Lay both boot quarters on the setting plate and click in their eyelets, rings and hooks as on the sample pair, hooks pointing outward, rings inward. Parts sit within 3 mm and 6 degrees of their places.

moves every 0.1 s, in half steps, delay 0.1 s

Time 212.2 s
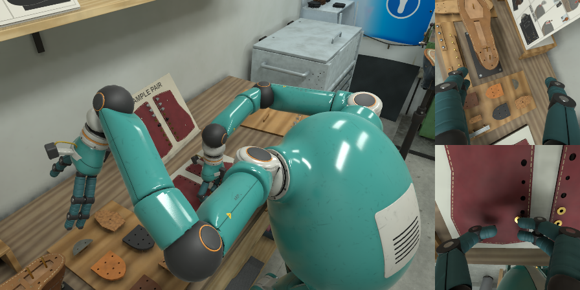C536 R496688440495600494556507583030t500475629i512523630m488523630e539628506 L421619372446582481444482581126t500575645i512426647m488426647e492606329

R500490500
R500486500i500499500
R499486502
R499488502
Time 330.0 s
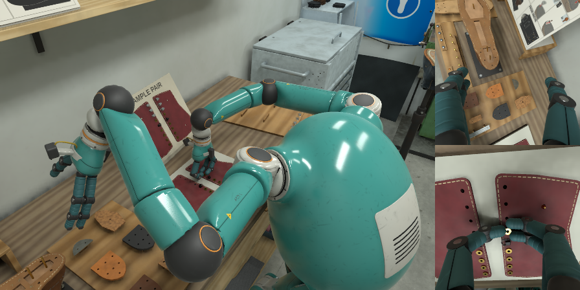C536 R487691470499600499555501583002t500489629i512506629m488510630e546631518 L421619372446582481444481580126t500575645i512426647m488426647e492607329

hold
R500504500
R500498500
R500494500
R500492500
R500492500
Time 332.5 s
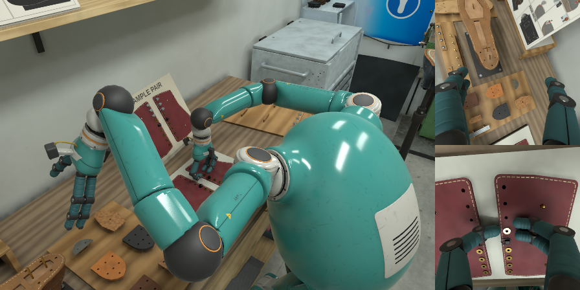C536 R487690470500600499555501583019t500481629i512516630m488518630e546631518 L421619372446582481444482580126t500575645i512426647m488426647e492607329

R500486500t500501500
R500474500
R501462502t500498500i500503500m500503500
R512462510t500497500i500503500
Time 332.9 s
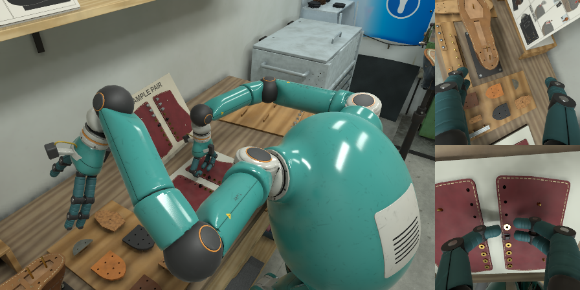C536 R488686470500600499555501583018t500482629i512517630m488517631e546629518 L421619372446582481444482580126t500575645i512426647m488426647e492607329

R527468520
R553480540
R573492556
R587498567
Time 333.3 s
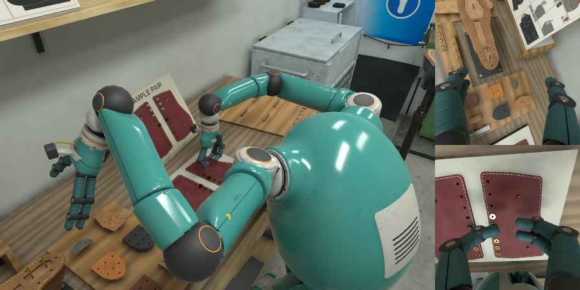C536 R496680477499600500555501583024t500479630i512520630m488520631e550625525 L421619372446582481444481581126t500575645i512426647m488426647e492607329

R595498573
R597500576
R598502578
R600502579501500498500
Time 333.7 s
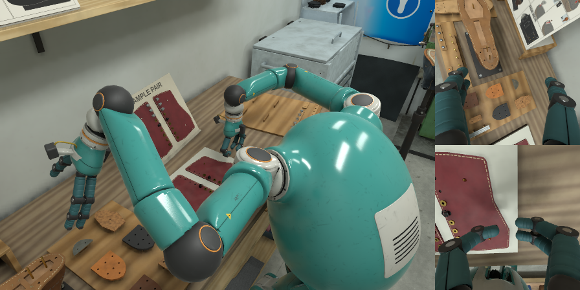C536 R517680493499600499555501583024t500479630i512520630m488520631e569626542 L421619372446582481444481581126t500575645i512426647m488426647e492607329

R597500576
R597500576e620488539
R596498578
R596498578
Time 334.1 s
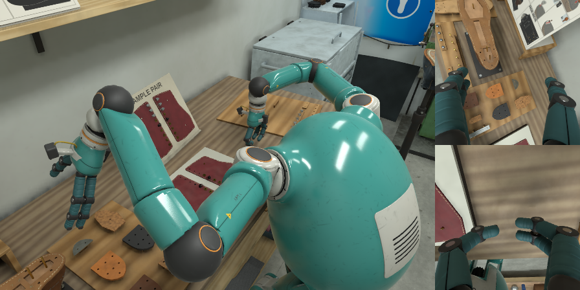C536 R540679511499600500555501583024t500479630i512520630m488520631e602624555 L421619372446582481444481580126t500575645i512426647m488426647e492606329

R598500578
R599498576
R602498573
R605500568
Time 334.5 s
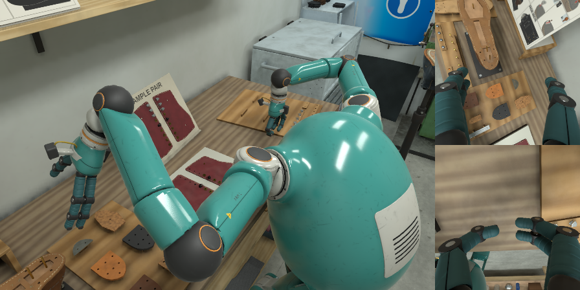C536 R563679528499600500555501583024t500479630i512520630m488520631e633621553 L421619372446582481444481581126t500575645i512426647m488426647e492606329

R603502561
R596510542
R581518521
R558526508501498498500
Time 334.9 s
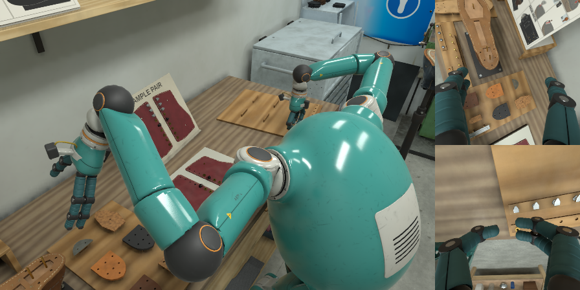C536 R581681537499600500555501583024t500479629i512520630m488520631e653614544 L421619372446582481444481581126t500575645i512426647m488426647e492606329

R534532504
R516530501
R504520499
R500512500
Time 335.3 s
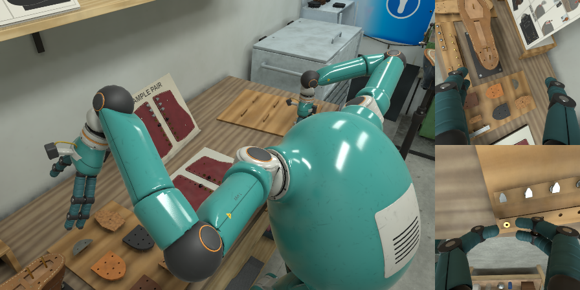C536 R588687537500600500555500584024t500479629i512520630m488520631e661612539 L421619372446582481444481580126t500575645i512426647m488426647e492606329

R500508500
R500506500
hold
hold
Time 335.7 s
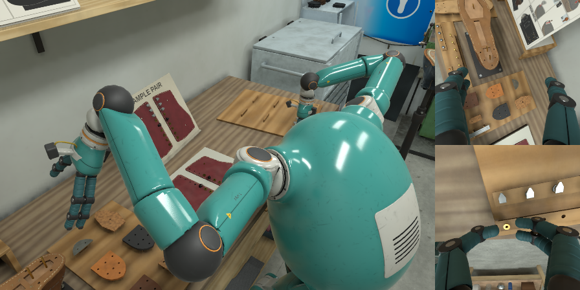C536 R588689537500600500555500584024t500479629i512520630m488520631e660612539 L421619372446582481444482580126t500575645i512426647m488426647e492606329

hold
R498506499t500503500m500499500
R498514499t500505499i500498499m500497499
R500516500t500502500i500499500m500499500
R500512500t500502499i500498499m500498499
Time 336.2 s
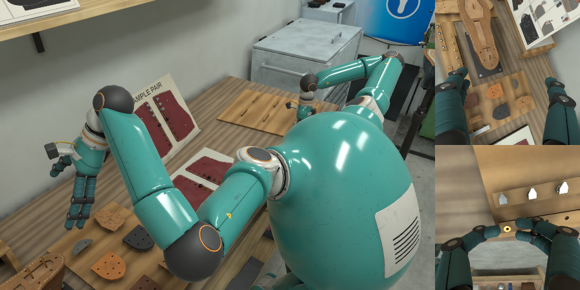C536 R588691537500600500555500584019t500482629i512519630m488519630e660613540 L421619372446582481444482581126t500575645i512426647m488426647e492606329

R500508500t500502499i500498499m500498499
hold
R500502500
Rt500498501i500501501m500500501
Rt500500501i500499500m500499500
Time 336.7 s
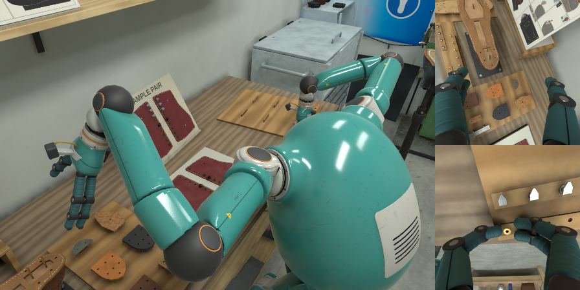C536 R588692537500600500555500584016t500484628i512517629m488517630e660614540 L421619372446582481444482581126t500575645i512426647m488426647e492606329

Rt500499501i500501501m500500501
Rt500502499i500499500m500498499
Rt500500501i500500501m500500501
Rt500502500i500499500m500498500
Rt500502499i500498499m500498499
Rt500500499i500499500m500499500
Rt500499501i500499501
hold
Rt500499501
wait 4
Rt500505500i500495500m500495500
hold
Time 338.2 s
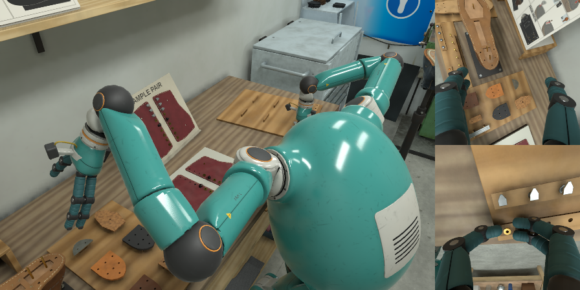C536 R588692537500600500555500584013t500484630i512515631m488515630e660614540 L421619372446582481444482580126t500575645i512426647m488426647e492606329

Rt500505500i500495500m500495500
Rt500504500i500495500m500495500
Rt500503500i500495500m500495500
Rt500498500i500495500m500501500
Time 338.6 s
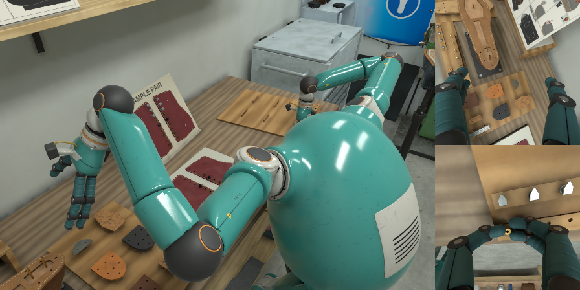C536 R588692537500600500555500584004t500489630i512509631m488510631e660614540 L421619372446582481444481580126t500575645i512426647m488426647e492606329

Rt500500499i500499499m500499499
R500500500t500502498i500500499m500498499
R501496498m500498499
R501494498m500497499
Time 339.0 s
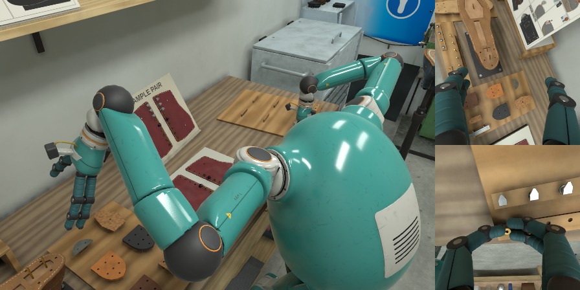C536 R588692537500600500555500584002t500489629i512507630m488510631e660614540 L421619372446582481444482581126t500575645i512426647m488426647e492606329

hold
R500498500
hold
Ri500499500
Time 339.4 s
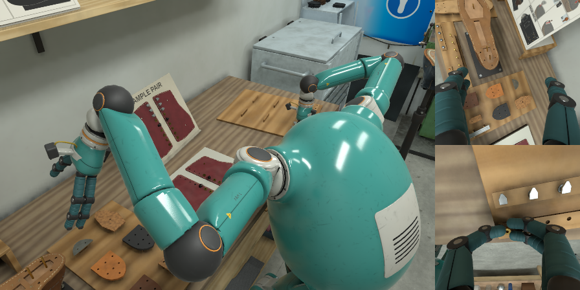C536 R588691537500600500555500584002t500489629i512507630m488510631e660613540 L421619372446582481444482580126t500575645i512426647m488426647e492606329

hold
hold
R500476500
R496452501
R484448498
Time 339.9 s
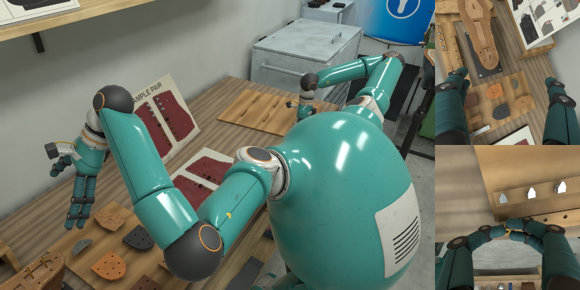C536 R588686537500600500555500584002t500489629i512506630m488510631e660612539 L421619372446582481444481580126t500575645i512426647m488426647e492606329

R468458495e472500517
R439476487
R414488475
R403496455
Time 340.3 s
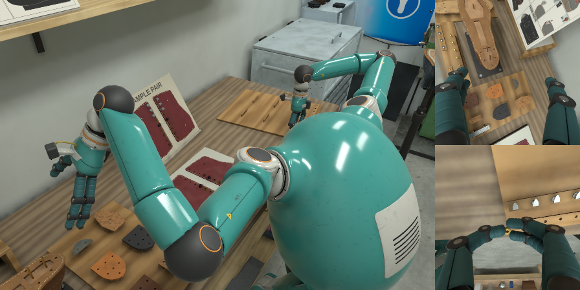C536 R578680535500600500555500584002t500489629i512506630m488510631e654613543 L421619372446582481444482580126t500575645i512426647m488426647e492607329

R399498440
R401500430e365530536
R403500424499502502500e363522521
R402500422e359518507
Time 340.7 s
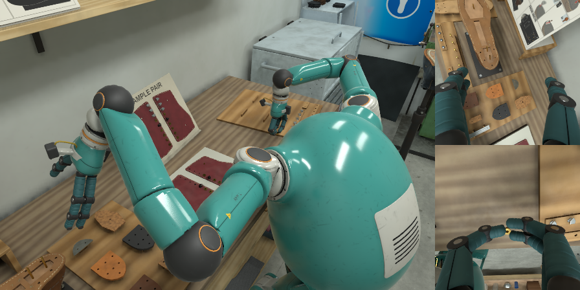C536 R556680522500600500555500584002t500489629i512506630m488510631e627622554 L421619372446582481444482580126t500575645i512426647m488426647e492607329

R404500420
R406500421
R404500420
R403500418
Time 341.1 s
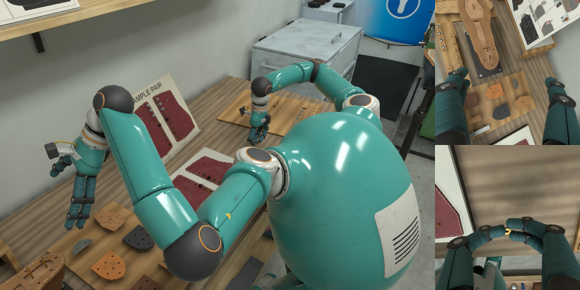C536 R535679505500600500555500583002t500489629i512506630m488510631e596626554 L421619372446582481444482580126t500575645i512426647m488426647e492607330

R405498417
R407498419
R406500421
R406500423
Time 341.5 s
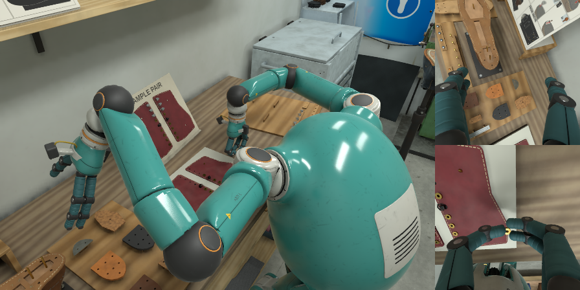C536 R512679485500600500555500583002t500489629i512506630m488510631e564627538 L421619372446582481444482580126t500575645i512426647m488426647e492607330

R406498421
R406498421
R408500423
R419508433
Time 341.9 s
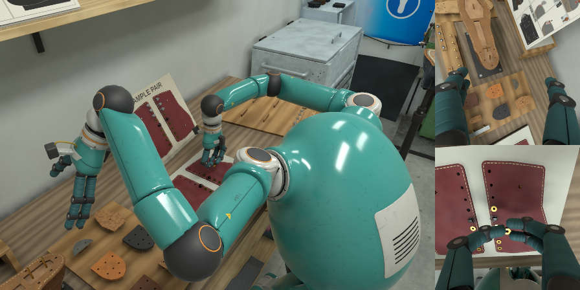C536 R494679470500600500555500583002t500489629i512506630m488510631e550626524 L421619372446582481444482580126t500575645i512426647m488426647e492607330

R436514446
R456524464499502502500
R473530480
R486528492
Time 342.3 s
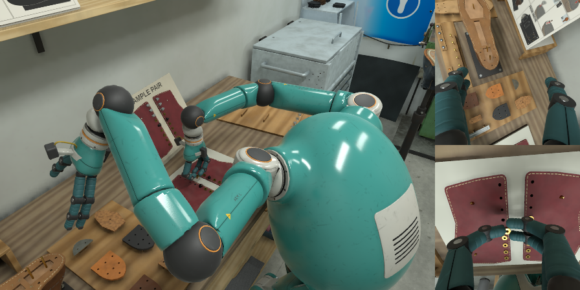C536 R481683459500600500556500583002t500489629i512506630m488510631e540626507 L421619372446582481444482580126t500575645i512426647m488426647e492607329

R494522498
R498514499
R500508500
hold
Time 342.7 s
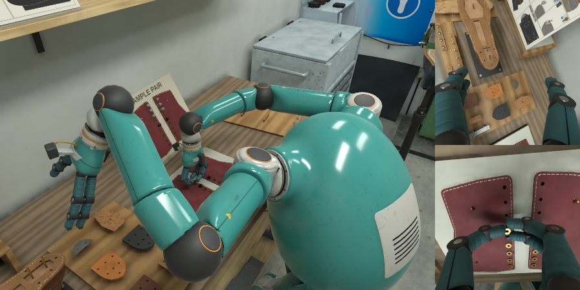C536 R480687459500600500556500583002t500489629i512506630m488510631e539629505 L421619372446582481444482581126t500575645i512426647m488426647e492607329

R499502502
hold
hold
hold
R500502500i500500499m500496497
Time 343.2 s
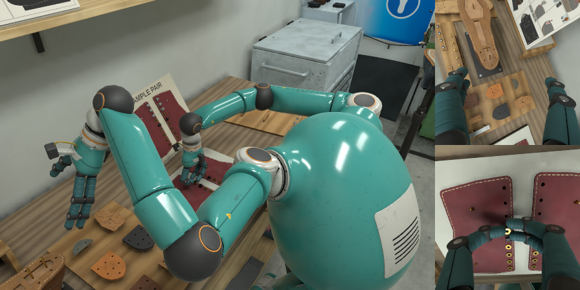C536 R480688459500600499556501583002t500489629i512506630m488510631e539629505 L421619372446582481444481580126t500575645i512426647m488426647e492607329

R500504500500498500500i500499499m500495497
R500506500t500503499
R500506500
R500504500
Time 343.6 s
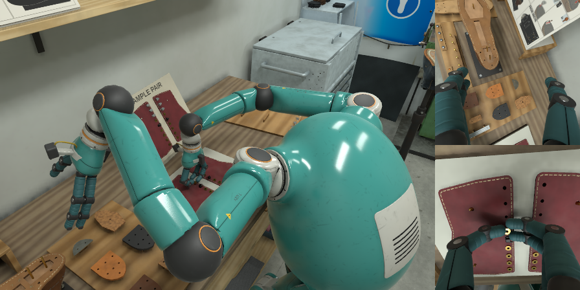C536 R480689459500600499555501583001t500489630i512506629m488509630e539630505 L421619372446582481444481580126t500575645i512426647m488426647e492607329

R500504500
hold
R500502500
hold
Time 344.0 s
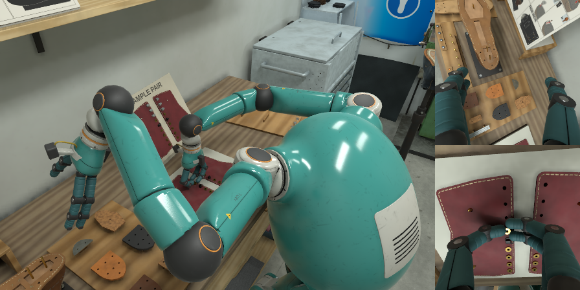C536 R480689459500600499555501583001t500489630i512505629m488509630e539630505 L421619372446582481444482580126t500575645i512426647m488426647e492607329

hold
R500496500
R502492501
R502492499
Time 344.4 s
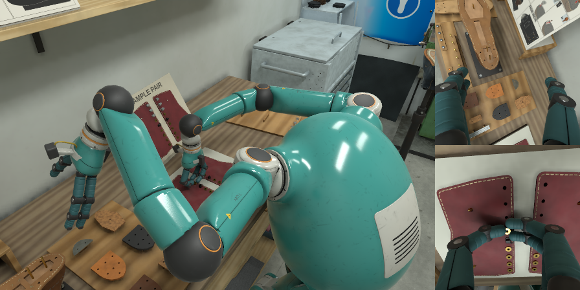C536 R480689459500600499555501583001t500489630i512505629m488509630e539630505 L421619372446582481444482580126t500575645i512426647m488426647e492607329

R502496499
R502498499
hold
R500502500
R500506500
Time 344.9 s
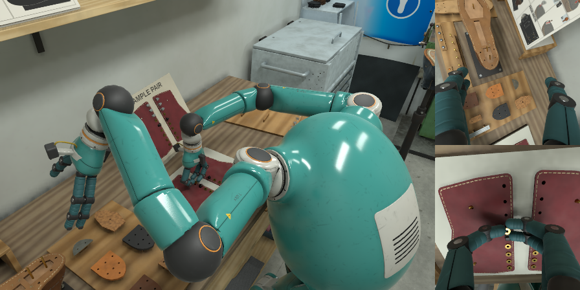C536 R481688459500600499555501583001t500489630i512505629m488509630e539630505 L421619372446582481444482580126t500575645i512426647m488426647e492607329

R500508500
hold
R500504500
R500506500
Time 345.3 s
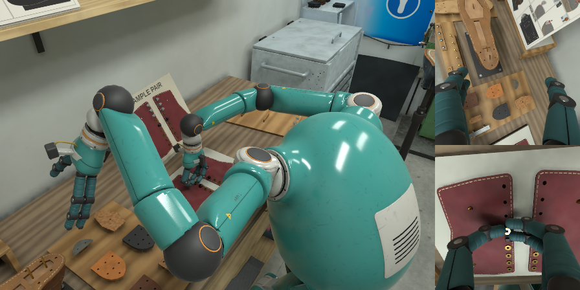C536 R480689459499600499555501583001t500489630i512505629m488509630e539630505 L421619372446582481444481580126t500575645i512426647m488426647e492607329

hold
hold
hold
R501500498
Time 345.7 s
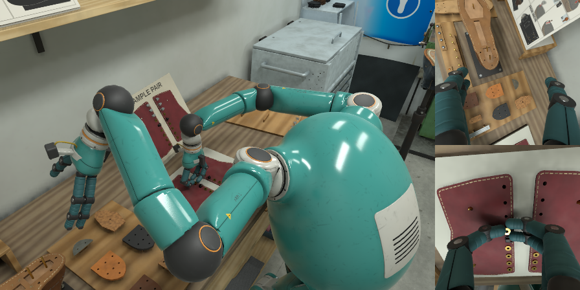C536 R480689459499600499555501583001t500489630i512505629m488509630e539630505 L421619372446582481444482581126t500575645i512426647m488426647e492607329

R500496500
R498496501
R497496503
Rm500497499
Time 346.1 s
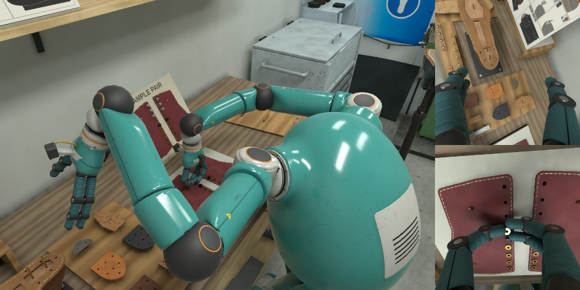C536 R480688459500600499555501583001t500489630i512505629m488509630e539630505 L421619372446582481444482580126t500575645i512426647m488426647e492607329

R500500500
R500502500
R500506500
R500506500
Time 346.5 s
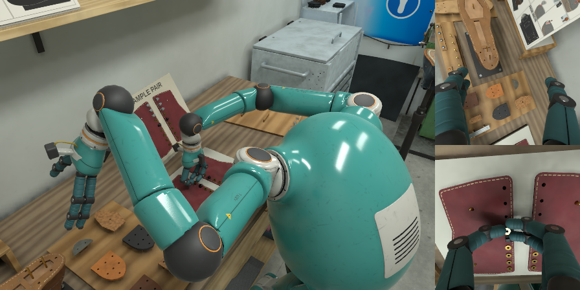C536 R480688459500600499555501583001t500489630i512505629m488509630e539630505 L421619372446582481444481580126t500575645i512426647m488426647e492607329

R500504500
R500504500
hold
hold
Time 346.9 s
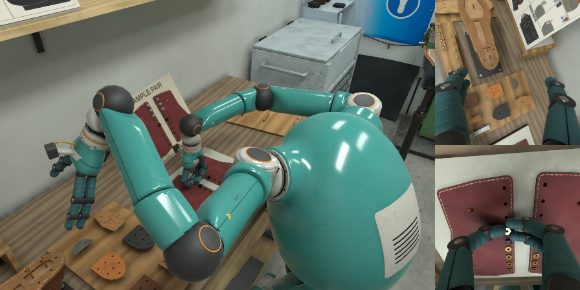C536 R480689459500600499555501583001t500489630i512505629m488510630e539630505 L421619372446582481444481580126t500575645i512426647m488426647e492607329

hold
R500502500
R500504500m500497499
R500504500t500501500m500499500
Rt500499500i500501500m500501500
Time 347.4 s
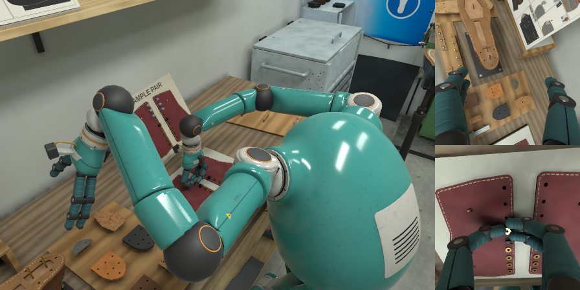C536 R480690459500600499555501583001t500489630i512505629m488510630e539630505 L421619372446582481444481580126t500575645i512426647m488426647e492607329

Rt500497500i500503500m500502500
Rt500496500i500504500m500504500
Rt500495500i500505500m500505500
Rt500497500i500506501m500503500
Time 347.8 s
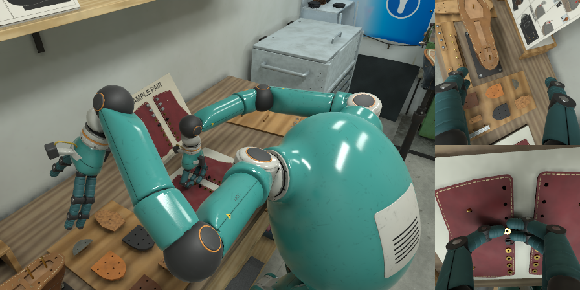C536 R480690459500600499555501583007t500486630i512508629m488512631e539631505 L421619372446582481444482580126t500575645i512426647m488426647e492607329

Ri500505501
hold
Ri500502501
hold
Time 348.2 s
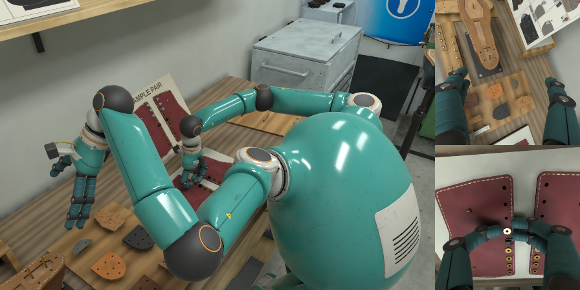C536 R480690459500600499555501583013t500484630i512514630m488514631e539631505 L421619372446582481444482580126t500575645i512426647m488426647e492607329

R500498500
R500496500t500505500i500496500m500496500
Rt500506500i500495500m500495500
Ri500495500m500495500
Rt500504500i500495500m500495500
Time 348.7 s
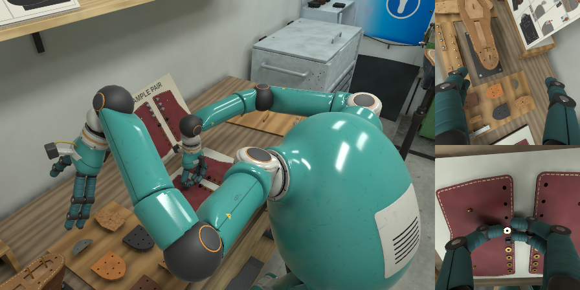C536 R480689459500600499555501583007t500487630i512511631m488512631e539630505 L421619372446582481444481580126t500575645i512426647m488426647e492607329

Rt500499499i500495500m500499499
Rt500500499i500499500m500499499
Rt500502498i500500499m500497498
Rt500504498i500500499
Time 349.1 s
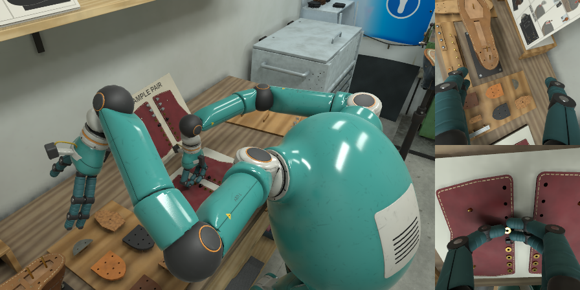C536 R480689459500600499555501583003t500488630i512507631m488510631e539630505 L421619372446582481444482580126t500575645i512426647m488426647e492607329

hold
R500504500i500499499m500496498
R500508500
R500512500
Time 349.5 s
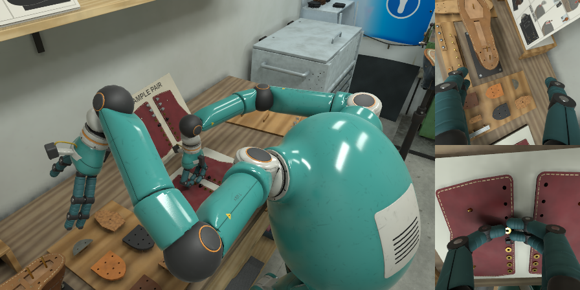C536 R480690459500600499555501583002t500489630i512507630m488510631e539630505 L421619372446582481444481580126t500575645i512426647m488426647e492607329

R502514501
R502512501
R500512500
hold
hold
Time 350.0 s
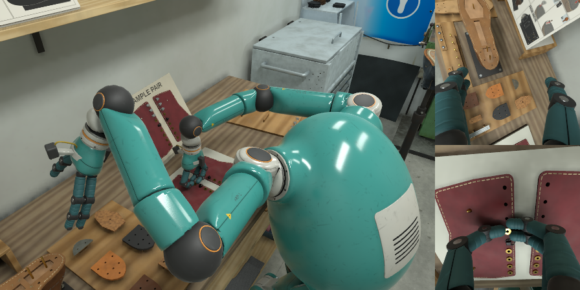C536 R480690459500600499555501583002t500489629i512506629m488511630e539631505 L421619372446582481444481581126t500575645i512426647m488426647e492607329

R501506502
R501500502
R499496502
R500492500
hold
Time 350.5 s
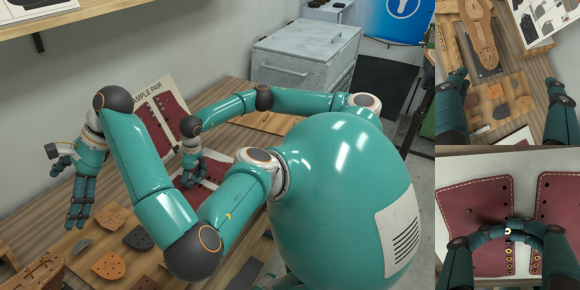C536 R480690459500600499555501583002t500489630i512506629m488510631e539631505 L421619372446582481444482581126t500575645i512426647m488426647e492607329

R502496501
hold
hold
hold
E508503
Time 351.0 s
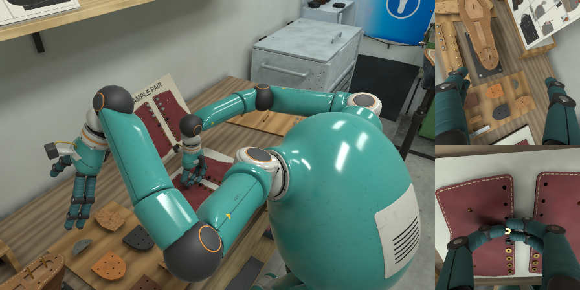C536 R480689459500600499555501583002t500488630i512506629m488510631e539630505 L421619372446582481444481580126t500575645i512426647m488426647e492607329

E530511
E562522
E596534
E622544
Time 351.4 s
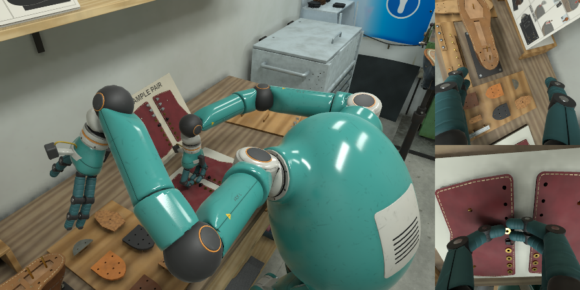C536 R480689459500600500555501583002t500488630i512506629m488510631e539630505 L421619372446582481444481580126t500575645i512426647m488426647e492607329

E634548
E633548
E615541
E585531
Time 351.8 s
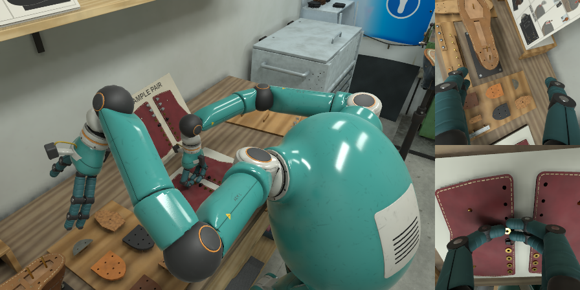C536 R480689459500600500555501583002t500488630i512506629m488510631e539630505 L421619372446582481444481580126t500575645i512426647m488426647e492607329

E550518
hold
hold
hold
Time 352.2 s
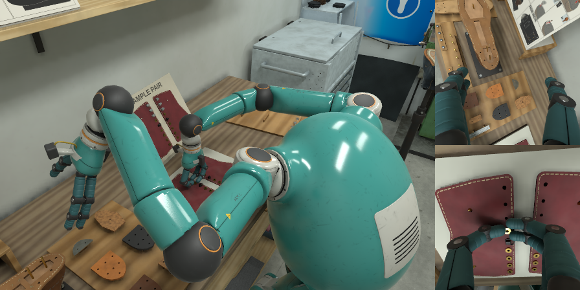C536 R480689459500600500555501583002t500488630i512506629m488510631e539630505 L421619372446582481444481580126t500575645i512426647m488426647e492607329

hold
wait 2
R500502500
R500504500
R500504500
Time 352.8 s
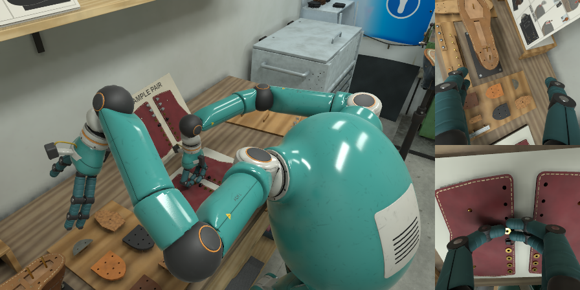C536 R480690459500600500555501583002t500489630i512506629m488510631e539630505 L421619372446582481444481580126t500575645i512426647m488426647e492607329

Rt500503498m500497498
Rt500501499m500499499
Rt500499500i500501500m500501500
Rt500497500i500502500m500502500
Rt500496500i500504500m500504500
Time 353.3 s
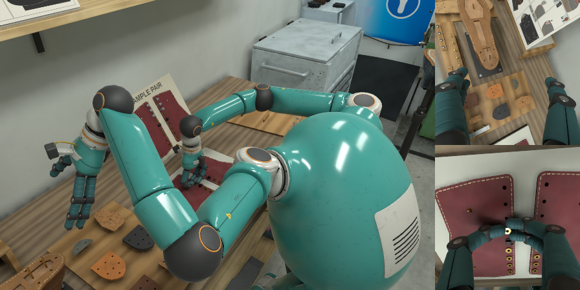C536 R480690459500600500555501583002t500488630i512506629m488510631e539630505 L421619372446582481444482580126t500575645i512426647m488426647e492607329

R500500500t500494500i500509501m500507500
hold
Ri500507501
hold
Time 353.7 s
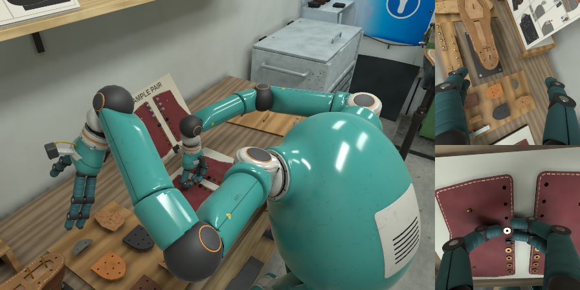C536 R480690459500600499555501583016t500482630i512514630m488516631e539630505 L421619372446582481444482580126t500575645i512426647m488426647e492607329

hold
hold
R500496500
R500488500
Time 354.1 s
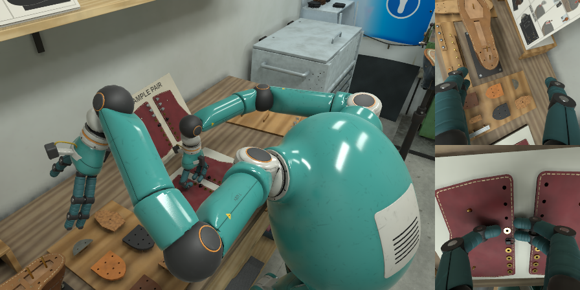C536 R480690459500600499555501583018t500482630i512517630m488517631e539630505 L421619372446582481444482580126t500575645i512426647m488426647e492607329

R500472500
R503460501t500497500i500503501m500503500
R510460511500502500500
R523468524500506500500i500503500
